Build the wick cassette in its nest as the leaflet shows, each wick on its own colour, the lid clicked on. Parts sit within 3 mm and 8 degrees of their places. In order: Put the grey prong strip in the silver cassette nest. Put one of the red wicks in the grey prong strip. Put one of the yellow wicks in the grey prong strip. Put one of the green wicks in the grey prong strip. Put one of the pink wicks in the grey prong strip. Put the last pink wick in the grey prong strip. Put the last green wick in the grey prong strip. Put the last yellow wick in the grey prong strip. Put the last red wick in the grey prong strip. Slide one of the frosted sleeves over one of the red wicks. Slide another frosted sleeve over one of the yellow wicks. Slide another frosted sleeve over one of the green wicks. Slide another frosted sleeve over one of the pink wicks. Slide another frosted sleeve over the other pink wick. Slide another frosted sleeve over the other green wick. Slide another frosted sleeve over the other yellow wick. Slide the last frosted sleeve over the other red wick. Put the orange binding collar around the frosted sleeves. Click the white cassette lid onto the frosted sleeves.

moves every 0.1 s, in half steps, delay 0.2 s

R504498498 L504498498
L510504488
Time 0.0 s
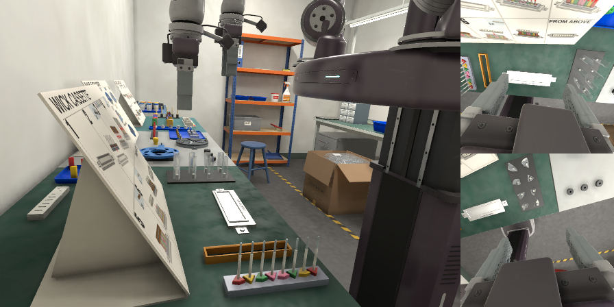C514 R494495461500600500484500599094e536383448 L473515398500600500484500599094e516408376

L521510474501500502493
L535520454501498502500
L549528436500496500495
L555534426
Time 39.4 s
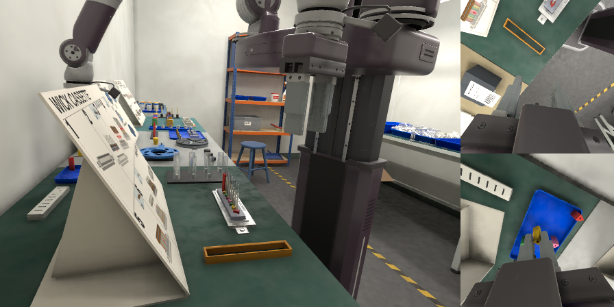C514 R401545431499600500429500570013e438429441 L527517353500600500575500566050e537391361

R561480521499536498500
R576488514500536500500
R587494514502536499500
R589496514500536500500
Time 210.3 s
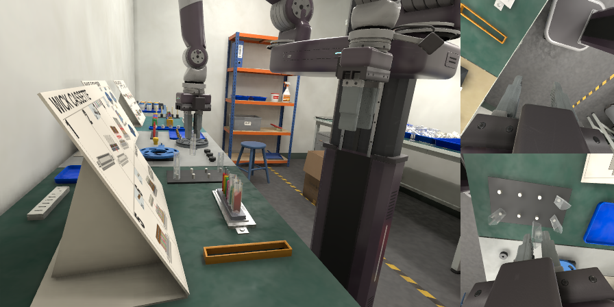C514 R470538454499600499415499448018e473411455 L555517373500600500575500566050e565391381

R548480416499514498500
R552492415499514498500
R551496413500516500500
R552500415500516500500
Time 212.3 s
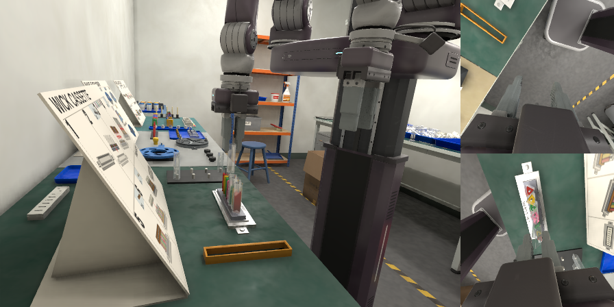C514 R499537401500600500403500475018e507412415 L555517373500600500575500566050e565391381

R502510504
R501510502
R503510501
R503506501
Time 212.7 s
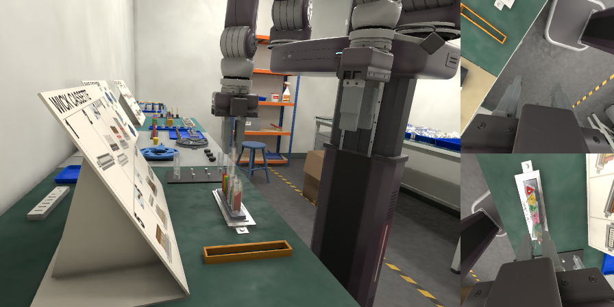C514 R500540401500600500403500475018e506414415 L555517373500600500575500566050e565391381

R501504502
hold
R501500502
hold
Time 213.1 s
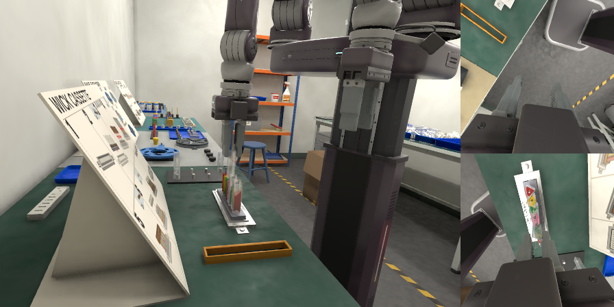C514 R500541401500600500403500475018e506415414 L555517373500600500575500566050e565391381

hold
R501500502
R501502502
R501502502
R501502502
R501502502
R500502500
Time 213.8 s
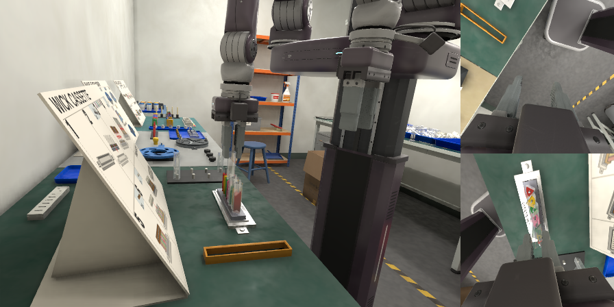C514 R500541401500600500403500475018e506416414 L555517373500600500575500566050e565391381

hold
hold
hold
R499500503
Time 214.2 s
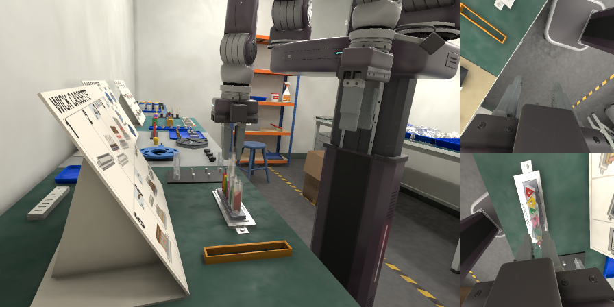C514 R500542401500600500403500475018e506416414 L555517373500600500575500566050e565391381

hold
R499500503
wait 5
R499498503
hold
hold
hold
hold
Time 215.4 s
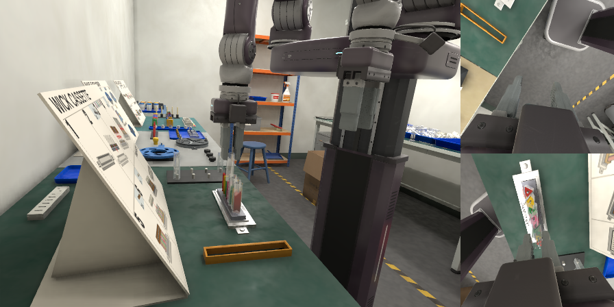C514 R499542401500600500403500475018e506417414 L555517373500600500575500566050e565391381

R503498501
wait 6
R504500503
hold
hold
hold
hold
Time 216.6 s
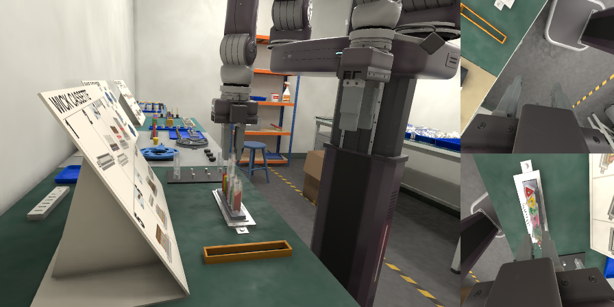C514 R500542401500600500403500475018e506417414 L555517373500600500575500566050e565391381

hold
R501500502
R501502502
R501504502
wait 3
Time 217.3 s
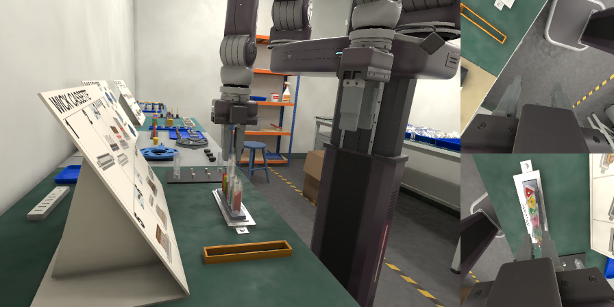C514 R500543401500600500403500475018e506417413 L555517373500600500575500566050e565391381

R501504502
R500510500
R500514500
R500514500
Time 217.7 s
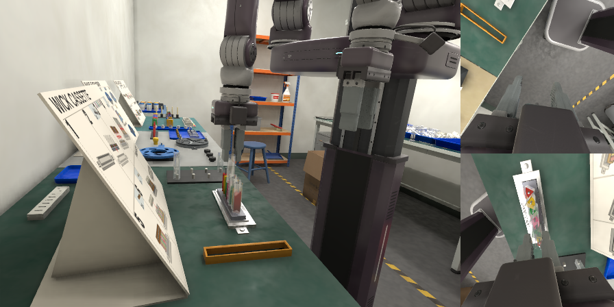C514 R500544401500600500403500475018e506419413 L555517373500600500575500566050e565391381

R501514502
R501514502
R501514502
R501516502
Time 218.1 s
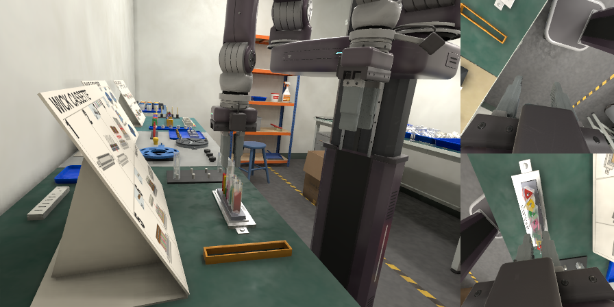C514 R499547401500600500403500475018e505422412 L555517373500600500575500566050e565391381

R502516504
R502514504
R502510504
R501508502
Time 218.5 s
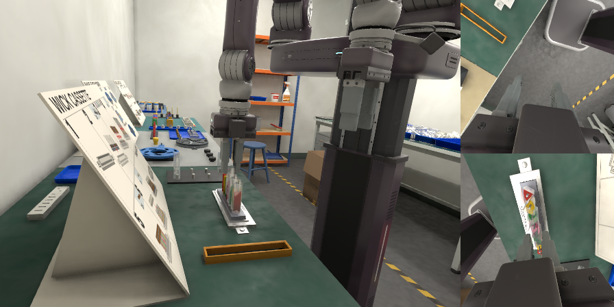C514 R499551401500600500403500475018e505425412 L555517373500600500575500566050e565391381

R501506502
R501504502
R501506502
R501506502
